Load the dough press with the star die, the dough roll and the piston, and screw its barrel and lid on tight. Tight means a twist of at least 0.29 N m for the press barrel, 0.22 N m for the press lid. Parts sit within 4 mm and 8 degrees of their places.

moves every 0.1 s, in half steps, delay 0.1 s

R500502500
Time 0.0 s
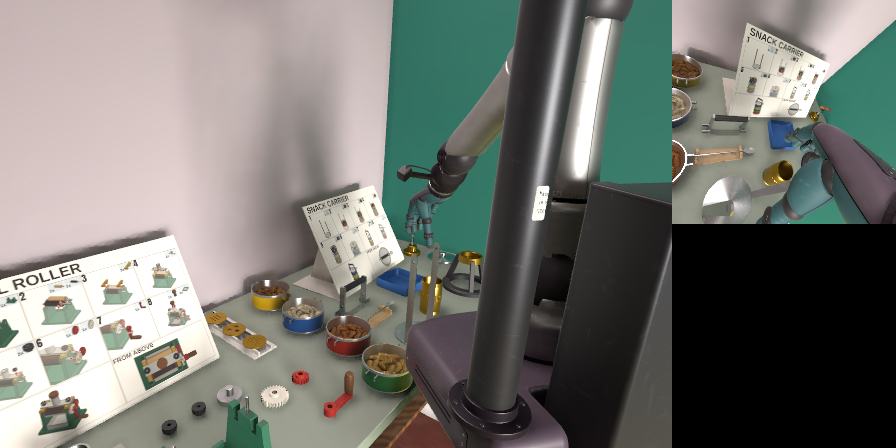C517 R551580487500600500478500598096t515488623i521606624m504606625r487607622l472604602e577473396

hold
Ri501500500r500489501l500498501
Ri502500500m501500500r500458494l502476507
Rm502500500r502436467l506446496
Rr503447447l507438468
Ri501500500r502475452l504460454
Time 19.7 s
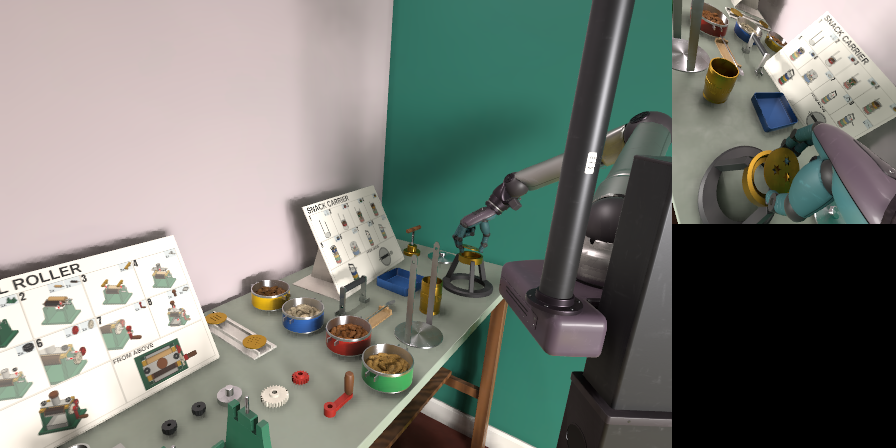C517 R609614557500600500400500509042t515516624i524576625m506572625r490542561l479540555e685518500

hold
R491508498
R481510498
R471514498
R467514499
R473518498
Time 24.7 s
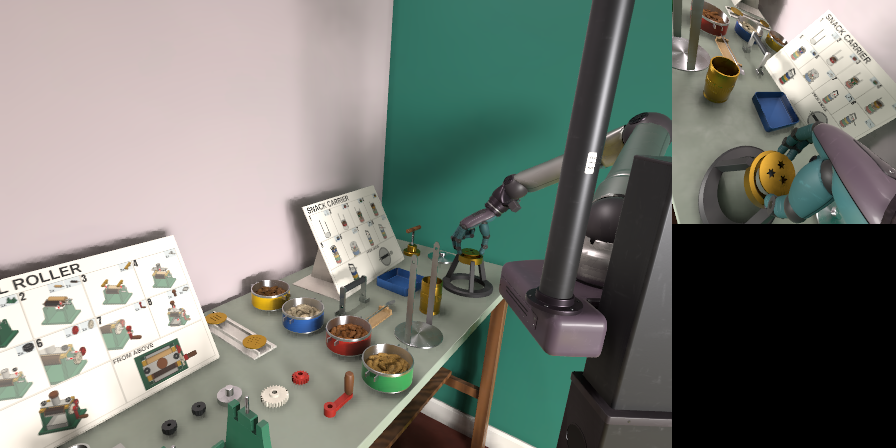C517 R608615557500600500400500509052t515512624i524580626m506579625r490541561l478540555e685519500

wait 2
R500502498t501504500i500498500
Rt500501500i500499500m500499500
R500500498t500499500i500501500m500501500
R500500498t500497500i500503500m500504500
R500500498t500495500i500506500m500506500
R500498498t500491500i500511500m500511500r500500502l500500502
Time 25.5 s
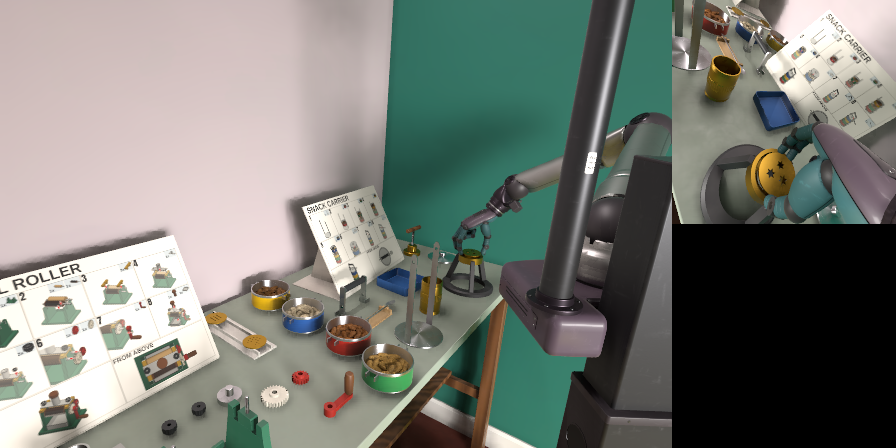C517 R609615557500600500400500509056t515510624i524582626m506582625r490541561l478540555e685519500

R499488496i500508500l500499503
R494476493
R483470477500496502500r500500502l501499502
R467474460500488500500r500500502
R448482440500476500500r500500502l501500501
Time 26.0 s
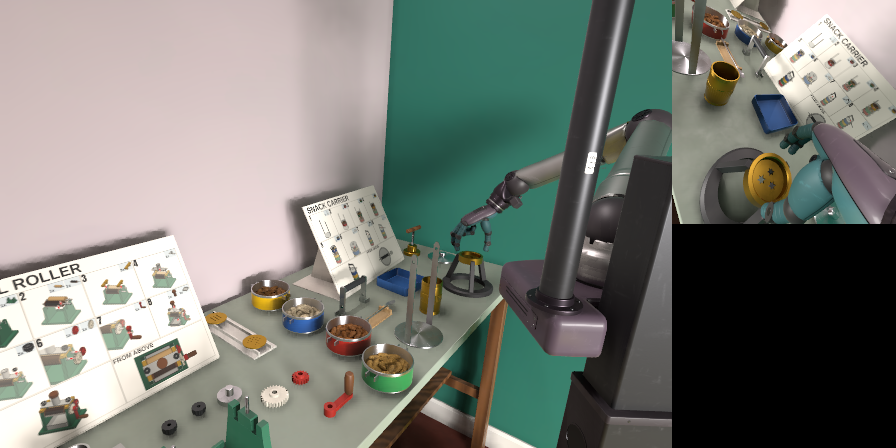C517 R607611555500600500400500508074t515502624i524591626m506591625r490541564l478539559e684516498

R430490425500464500500r500500502
R420496417500456500500
R416498416500452500500
R413502415500452500500
R411506415500452500500
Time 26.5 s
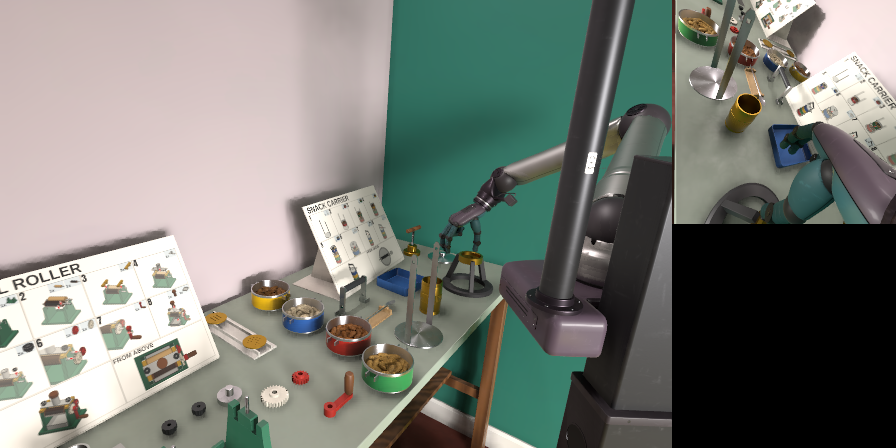C517 R594609542500600500401500484074t515502624i524591626m506591625r490541566l479539559e680514501

R411512413500452500500
R413518413500454500500
R422522419500460500500
R433522429500468502500
R451520445500480502500
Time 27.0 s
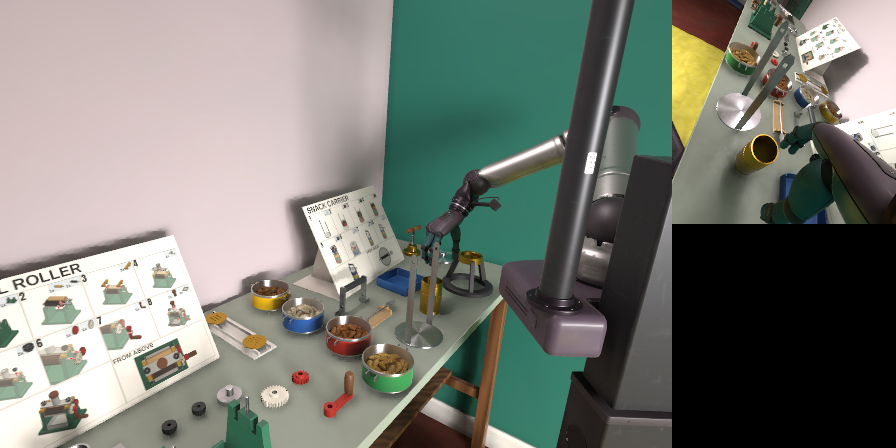C517 R575610524500600500412500452074t515502624i524591626m506591625r490541566l479539559e668516509

R467520460500488500500
R483514477500496500500
R493510489
hold
hold
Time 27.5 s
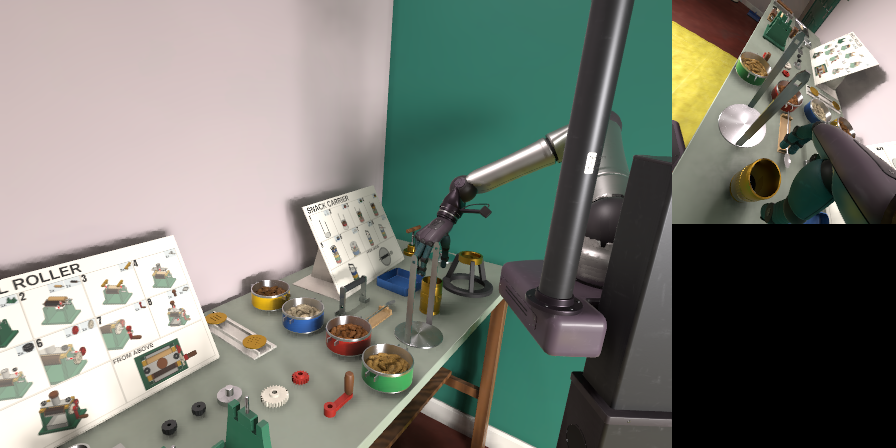C517 R568613516500600501417500444074t515502624i524591626m506591625r490541566l479539559e662517513

hold
R505516497t500496500i500505500m500505500
R509532496498498500500
R511552495
R507564496m500501500
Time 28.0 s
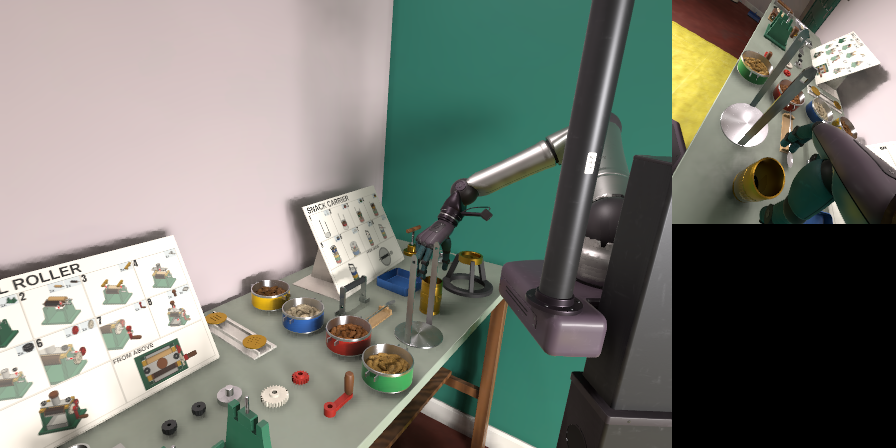C517 R569617516500600500418500443082t515498624i524596626m506596625r490541566l479539559e662520514

R505562497
R501550496
R501530496
hold
hold
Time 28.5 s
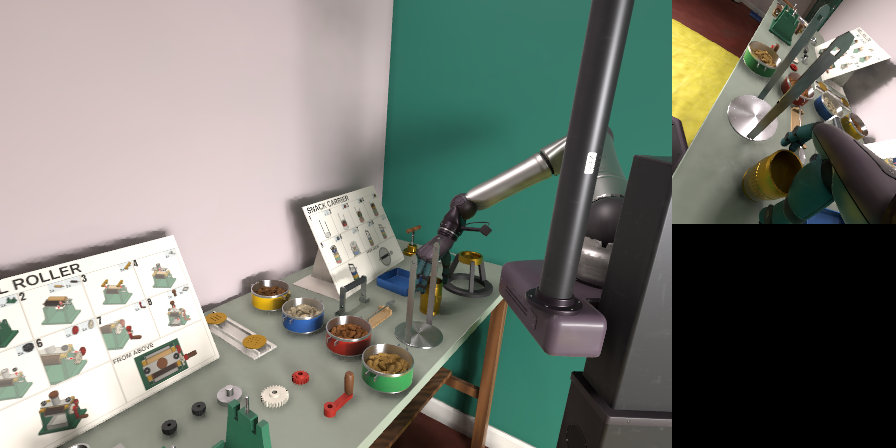C517 R570626515500600500418500443083t515498624i524596626m506596625r490541566l479539559e661525517

hold
R498504500
R496504501
hold
hold
hold
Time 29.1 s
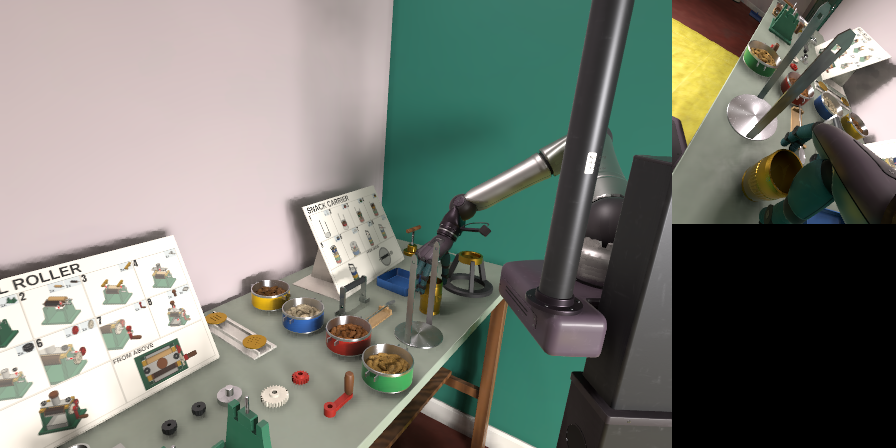C517 R569626515500600500418500443083t515498624i524596626m506596625r490541566l479539559e661525518

Rt500505500i500496500m500495500
hold
Rm500495500
Rt500504500i500496500m500495500
Rt500504500i500496500m500495500
Rt500504500m500495500
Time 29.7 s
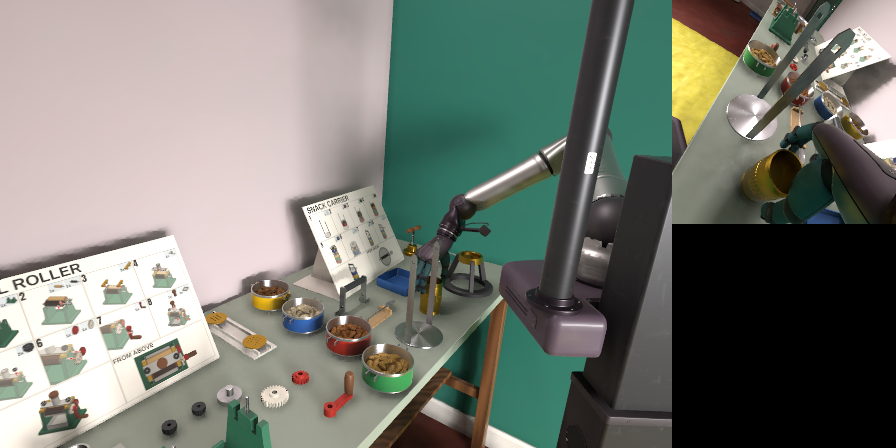C517 R569626515500600500418500443071t515504624i524590626m506589625r490541566l479539559e661525518

Rt500504500i500496500m500495500
Rt500504500i500496500m500495500
Rt500504500i500496500m500495500
Rt500504500i500496500m500495500
Rt500504500i500496500m500495500
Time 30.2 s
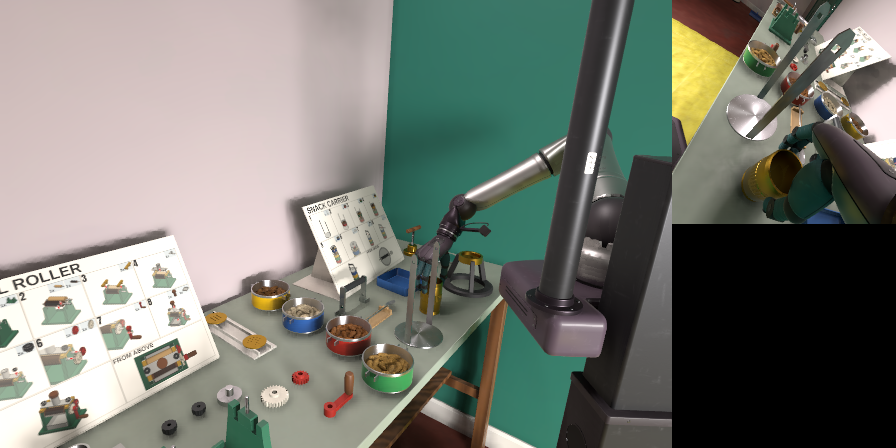C517 R569626515500600500418500443058t515510624i524585626m506582625r490541566l479539559e661525518

Rt500504500i500496500m500499500
Rt500499500i500495500
Ri500495500m500501500
Rt501500500i500500499m500499500
Rt501514499i499494499m500493499r500500499l500500499
Rt502527496i499488498m500487497r500500497l500500497
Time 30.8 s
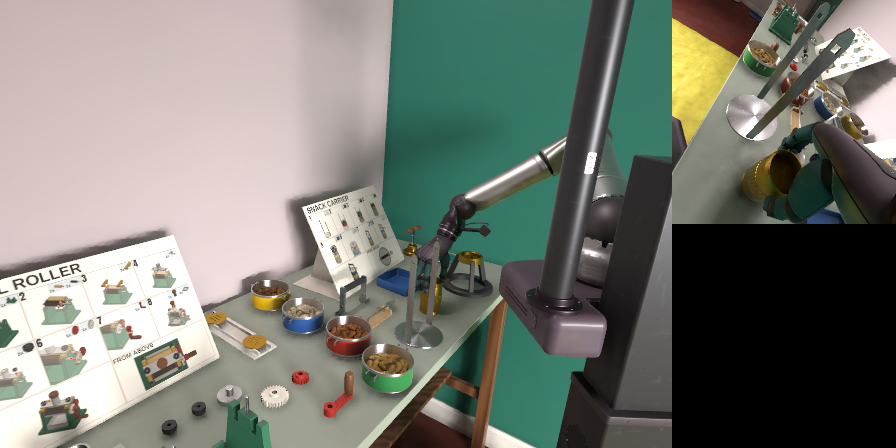C517 R569626515500600500418500443055t515510624i524580625m506581625r490541566l479539559e661525518

Rt502536491i498483497m500483495
Rr500500497
R500494500t502535491i498481497m499481495r500500497l501501498
R500480502l501501498
R508462508502494500500r500500497l501501498
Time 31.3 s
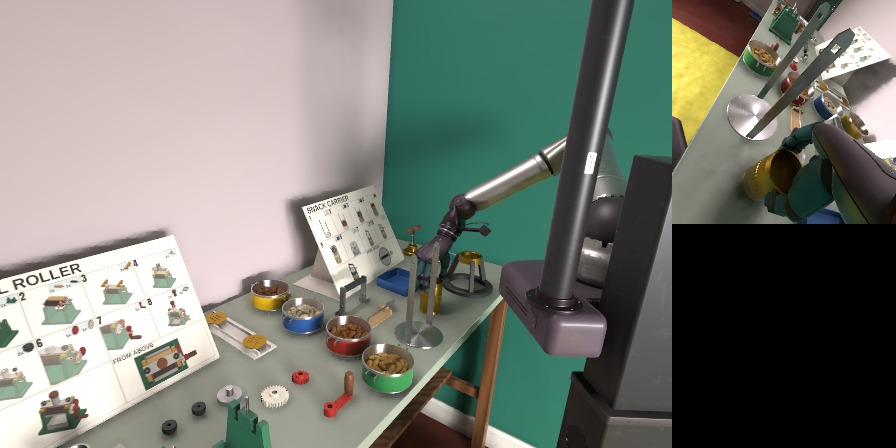C517 R569626515500600500418500443050t515514625i524579625m506579625r490541562l479540556e661525517

R518442518502484500500l500500498
R532428532502468500500r500501497l500500498
R543422546500448500500
R554420560500432500500r500501498l500501498
R563422572498420500500
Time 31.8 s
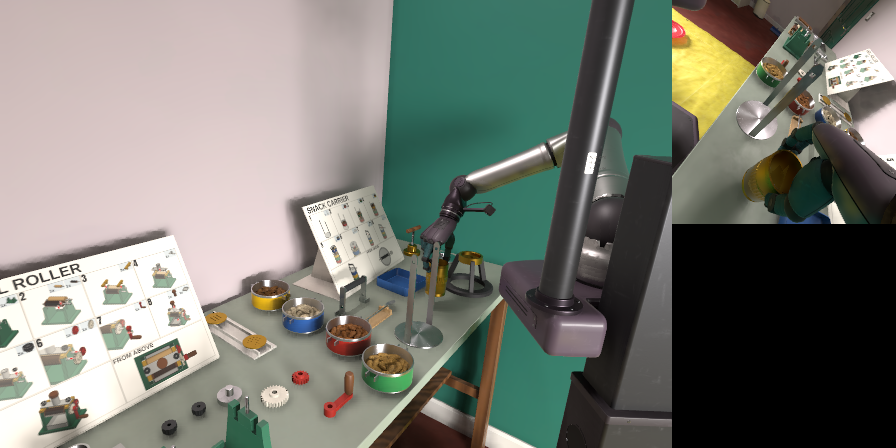C517 R576611523500600501435500424049t515514625i524578625m505579625r490541558l479540553e664522515

R573424578500414498500r500501498
R577430579500412498500
R583434578500410498500e469514517
R586440581500410498500e467512518
R588448581500414498500
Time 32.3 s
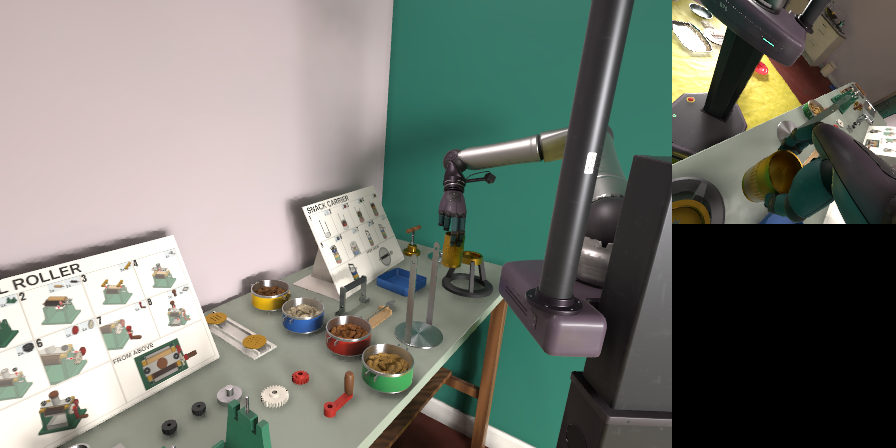C517 R592596540499600500493500400049t515514625i524578625m505579625r490542556l478541551e660525518

R585458577500420498500
R575476569500432498500e473496506
R565494563500448498500e470488503
R548508551502464498500
R532518534502480498500
